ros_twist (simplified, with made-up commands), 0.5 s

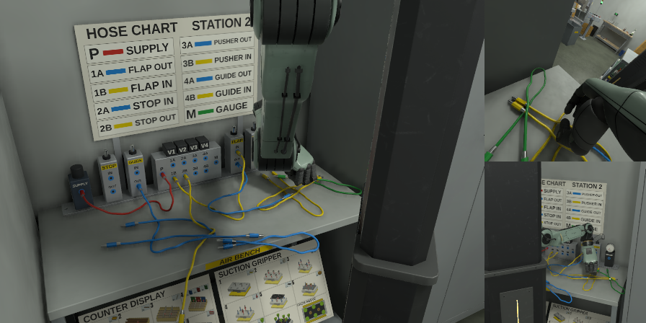R 144 -544 48, 3 -20 -98, -89 44 -12, 4, tips 22 40 128, 24 73 130, 8 53 89, -13 48 80. Base. Camera -57 642 733, 28 -84 -46, -95 -32 0

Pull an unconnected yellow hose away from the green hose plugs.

twist: {linear: {x: -0.015, y: -0.028, z: -0.003}, angular: {x: 0.02, y: -0.06, z: -0.01}}
gripper: {position: 0.003}
thumb: {thumb_x: 0.000, thumb_y: 0.000, thumb_z: 0.000}
index: {index_x: 0.000, index_y: 0.000, index_z: 0.000}
middle: {middle_x: 0.000, middle_y: 0.000, middle_z: 0.000}
ring: {ring_x: 0.000, ring_y: 0.000, ring_z: 0.000}
cmd_vel: {linear: {x: 0.000, y: 0.000}, angular: {z: 0.000}}
